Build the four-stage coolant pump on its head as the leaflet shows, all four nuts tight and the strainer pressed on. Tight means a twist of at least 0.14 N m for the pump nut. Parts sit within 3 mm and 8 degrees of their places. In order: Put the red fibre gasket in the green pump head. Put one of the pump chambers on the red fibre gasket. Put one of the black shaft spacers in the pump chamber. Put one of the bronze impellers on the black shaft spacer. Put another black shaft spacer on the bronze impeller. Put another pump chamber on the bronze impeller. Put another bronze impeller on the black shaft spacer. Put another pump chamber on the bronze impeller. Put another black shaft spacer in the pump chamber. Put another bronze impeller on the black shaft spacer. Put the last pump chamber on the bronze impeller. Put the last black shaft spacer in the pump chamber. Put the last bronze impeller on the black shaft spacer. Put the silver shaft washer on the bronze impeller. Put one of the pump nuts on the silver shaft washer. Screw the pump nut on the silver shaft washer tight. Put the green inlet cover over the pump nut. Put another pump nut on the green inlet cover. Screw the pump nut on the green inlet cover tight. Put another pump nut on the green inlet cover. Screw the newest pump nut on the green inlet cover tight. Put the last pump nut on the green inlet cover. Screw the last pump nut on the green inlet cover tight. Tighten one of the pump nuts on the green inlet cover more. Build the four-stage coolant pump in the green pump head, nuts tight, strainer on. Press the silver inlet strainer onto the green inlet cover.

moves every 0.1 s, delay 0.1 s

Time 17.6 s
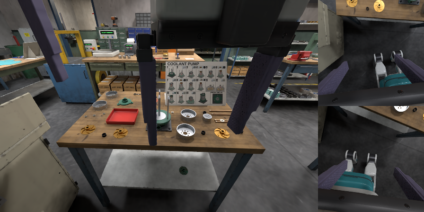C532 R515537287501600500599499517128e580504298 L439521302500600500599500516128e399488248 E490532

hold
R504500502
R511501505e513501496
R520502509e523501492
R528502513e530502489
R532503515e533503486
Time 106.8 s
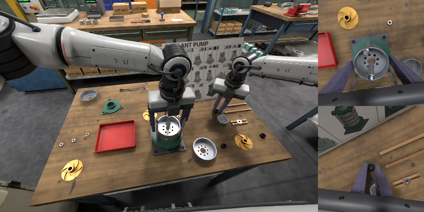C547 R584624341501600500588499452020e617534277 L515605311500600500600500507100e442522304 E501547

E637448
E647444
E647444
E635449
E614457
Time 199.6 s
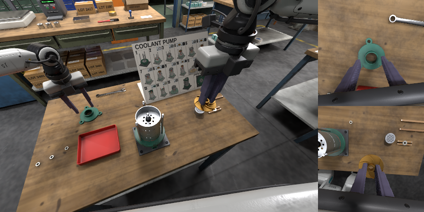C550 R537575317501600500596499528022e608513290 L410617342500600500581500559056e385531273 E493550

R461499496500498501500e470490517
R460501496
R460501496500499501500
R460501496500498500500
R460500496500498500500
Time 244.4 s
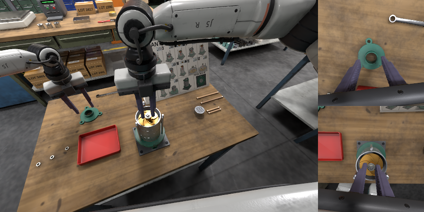C550 R491587312500600500591499541023e566518309 L410618342500600500581500559056e385531274 E493550

R500500500500460500500
R500500501500481500500
hold
hold
R500500500501501500487
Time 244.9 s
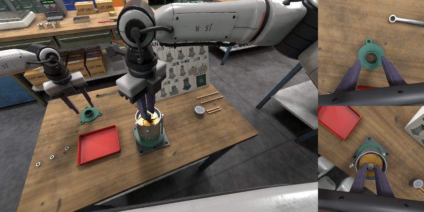C550 R491587312500600500562500578023e566520309 L410618342500600500581500559056e385531273 E493550

hold
R500500500500500500500
hold
hold
hold
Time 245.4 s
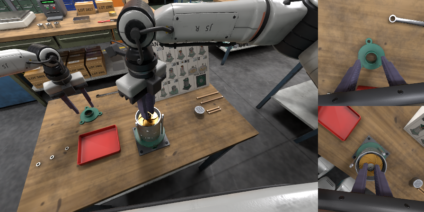C550 R490587312500600501563499578013e566520309 L410617342500600500581500559056e385531273 E493550

R500500500500504500500
R500500500500523500497e499493498
R500500500500542500497
R500500500500550500506
R500500500500552500500
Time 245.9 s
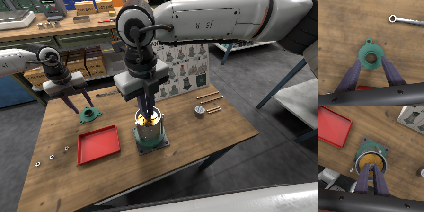C550 R491586312500600501585499553013e566517309 L410617342500600500581500559056e385531273 E493550

R500500500500553500500e499490497
R500500500500553500500
R500500500500552500500
R500500500500552500500
R500500500500552500500e499489497
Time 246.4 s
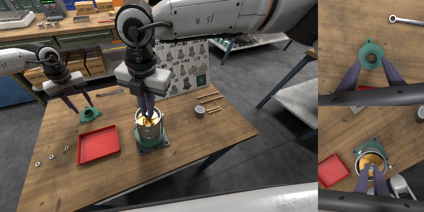C550 R491586311501600500590499457013e565512307 L410617342500600500581500559056e385531273 E493550

R500500500500553501500
R500500500500553500500
R500500500500552500500
R500500500500552500500e498487494
R500500500501552500500
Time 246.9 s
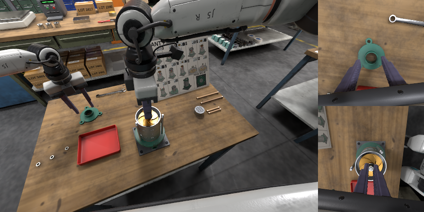C550 R490587311500600499511499401013e564508306 L410617342500600500581500559056e385531273 E493550

R500500500501553500500
R500500500500553500500
R500500500500552500500
R500500500500552500500e494484492
R500500500500552500500
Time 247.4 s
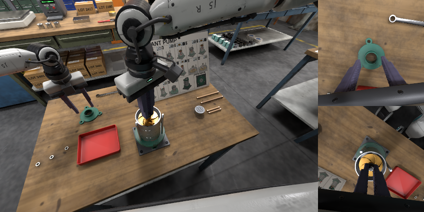C550 R490587311499600499416499445013e562498301 L410617342500600500581500559056e385531273 E493550

R500500500500552500500
R500500500500553500500
R500500500500553500500
R500500501500552499500
R500500501500552499500
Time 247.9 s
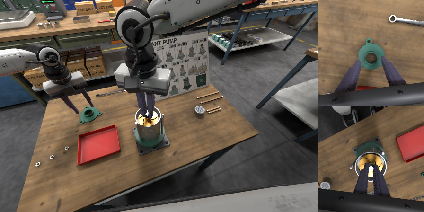C550 R490587312499600500409499542013e558491297 L410617342500600500581500559056e385531273 E493550

R500500501500552500500e489482486
R500500501501549500514
R500499501501530499510
R500499501500510500500
hold
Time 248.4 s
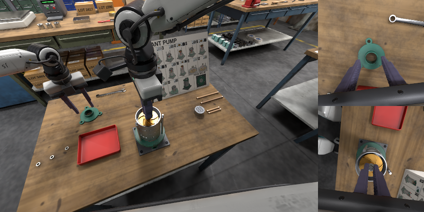C550 R490587312500600501463499593013e554485292 L410617342500600500581500559056e385531274 E493550

R501500499500496500500
R500501499500477499500
R500501500500457500500
R500500501500449500500
R500500500500448500500
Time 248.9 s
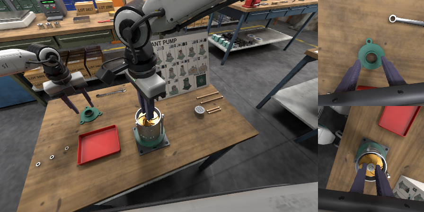C550 R490587312499600500435499576023e556488294 L410617342500600500581500559056e385531273 E493550

R500500500500448500500
R500500500500448500500
R500500500500448500500
R500500500500447500500
R500500500500447500500
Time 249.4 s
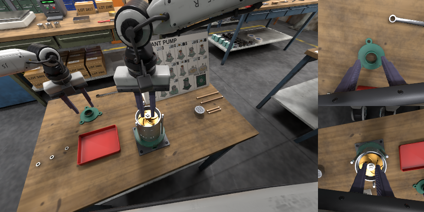C550 R490587312500600500401499486023e561497300 L410617342500600500581500559056e385531273 E493550

R500501500500448500500e505511506
R500501499500448500500
R500500499500448500500
R501500500500448500500
R500500501500447500500
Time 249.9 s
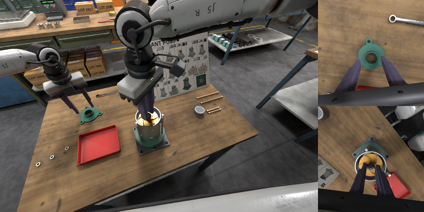C550 R490587311500600499459500409023e563504304 L410617342500600500581500559056e385531273 E493550

R500500500500447500500e502509504
R500500500500448500500
R500500500500448500500
R500500500499448500500
R500500501500448500500
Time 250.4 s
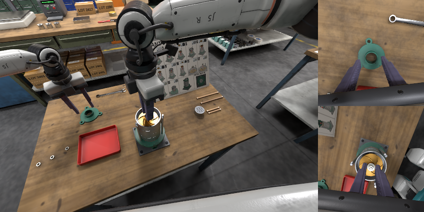C550 R491587311500600500555500417023e565510307 L410618342500600500581500559056e385531274 E493550

R500500500500448500500e500507502
R499500499500447500500
R500500499500447499500
R500501500500448499500
R500501500500448500500
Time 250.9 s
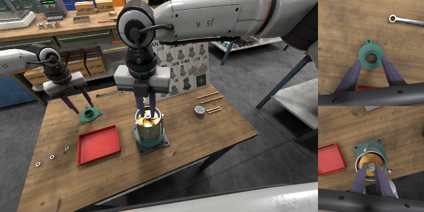C550 R491587311501600500599499512023e565517309 L410617342500600500581500559056e385531273 E493550

R500500500500447500500e501505501
R500500500500451500500
R500499500500470500500
R500500500500490500500
R500500500
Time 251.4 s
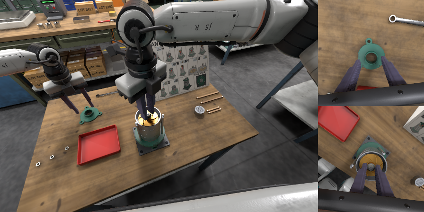C550 R491587312500600501563499578023e566519309 L410617342500600500581500559056e385531273 E493550

hold
R500500500500500500487
hold
hold
hold
R500500500500504500500
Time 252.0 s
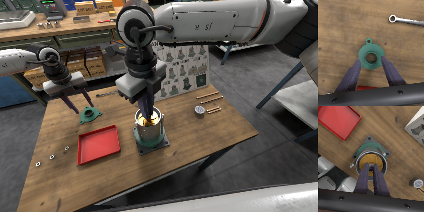C550 R491587312500600500563499578013e566519309 L410617342500600500581500559056e385531273 E493550

R500500500500523500500
R501500500500542500497
R501500500500551500506
R501501500500552500500e499490497
R501501500500552500500
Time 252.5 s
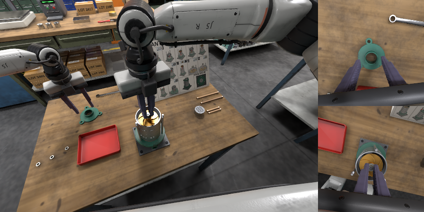C550 R491587312500600500594500535013e566517309 L410617342500600500581500559056e385531273 E493550

R501501500500553500500
R501501500500553500500
R501501500500552499500
R501500500500552499500e497488497
R501500500500553500500
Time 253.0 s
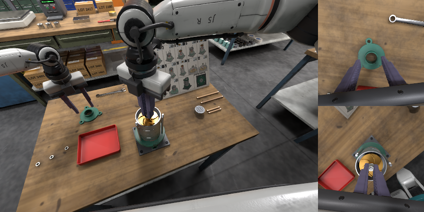C550 R491586311501600500580499439013e565512307 L410617342500600500581500559056e385531273 E493550

R501501500500553500500
R500501500500552500500e498489495
R500501500500552500500
R500501500500552500500
R500501500500553500500
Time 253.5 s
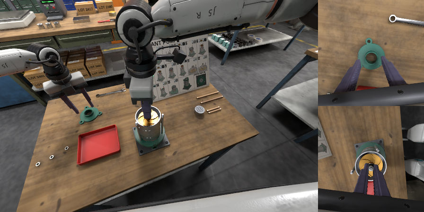C550 R490586311500600499491499400013e564506305 L410617342500600500581500559056e385531274 E493550

R500500500500553500500e496486494
R500500500500552500500
R500500500500552500500
R501500500500552500500
R501500500500552500500e494484491
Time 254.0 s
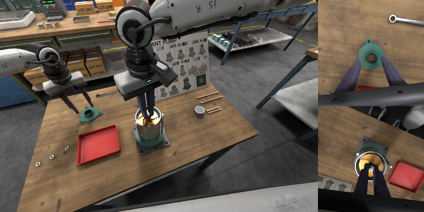C550 R490587311499600499411499454013e562500302 L410617342500600500581500559056e385531273 E493550

R501500500500553500500
R501500500500553499500
R501501500500552499500
R500501500500552499500
R500501500500552499500
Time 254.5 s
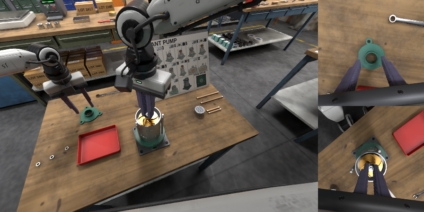C550 R490587312499600500419499559013e558490296 L410617342500600500581500559056e385531274 E493550

R500501500500549500514
R500500500500530500510
R500500500500510499500
hold
hold
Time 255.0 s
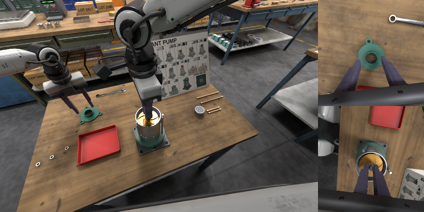C550 R490587312500600501464499593019e555486293 L410617342500600500581500559056e385531273 E493550

hold
R500500500500496500500
R500500500500478500500
R500500500500458500500
R500501500500449500500
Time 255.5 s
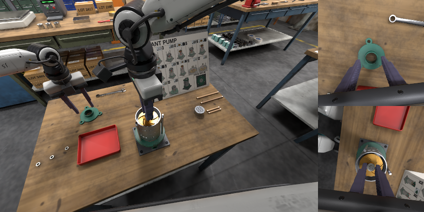C550 R490587312500600501451499587023e556487294 L410617342500600500581500559056e385531274 E493550

R500500500500447501500e509513510
R500500500500447500500
R500500500500448500500
R499500501500448500500
R500500501500448500500
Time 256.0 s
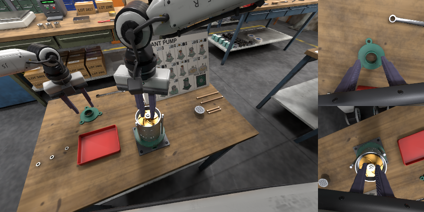C550 R490587311499600500400499496023e561497301 L410617342500600500581500559056e385531273 E493550

R500501500500448500500
R500501499500448500500
R500501500500447500500e503511505
R500500500500447500500
R500500500500448500500
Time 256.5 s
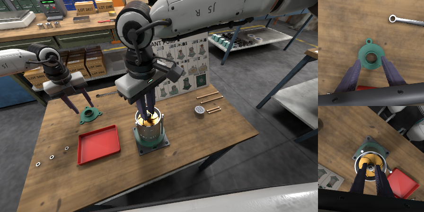C550 R490587311500600500442499419023e563503304 L410617342500600500581500559056e385531273 E493550

R499500500500448500500
R500500500500448500500
R500499500500448500500e501508503
R500500500500447500500
R500500500500447499500
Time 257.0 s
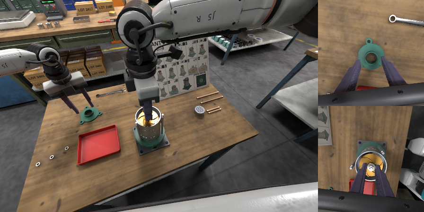C550 R490587311500600500537500407023e565509306 L410617342500600500581500559056e385531273 E493550

R500500500500448499500
R500500500500448500500
R500500500500448500500e502507502
R501500500500447500500
R500500500500447500500
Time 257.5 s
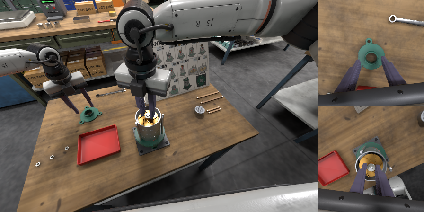C550 R490587311501600500600499492023e566516308 L410617342500600500581500559056e385531273 E493550

R500500500500448499500
R500500500500448499500e499505502
R500500500500451500500
R500500500500470500500
R500500500500490500500
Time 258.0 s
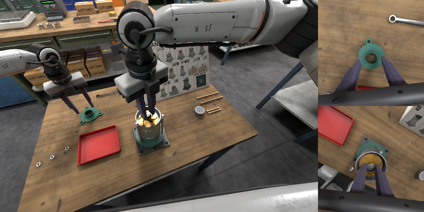C550 R491587312500600501566499575023e566520309 L410618342500600500581500559056e385532274 E493550

hold
R500500500
R500500500500500500487
hold
hold
hold
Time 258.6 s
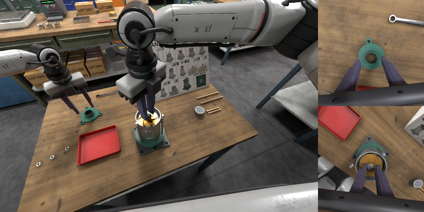C550 R491587312500600501563499578023e566520309 L410618342500600500581500559056e385531274 E493550

hold
hold
R501500500500504500500
R501501500500523500497
R501501500500542500497
